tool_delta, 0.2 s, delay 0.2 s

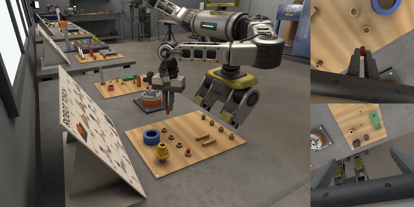R -113 96 1207, 0 100 0, -30 0 96, 110. L 40 363 709, -1 100 0, -93 -1 37, 10. Base. Camera 1236, -1 44 90, 100 2 0

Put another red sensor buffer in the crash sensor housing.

R500500500 L413565477500499497490 B500500500
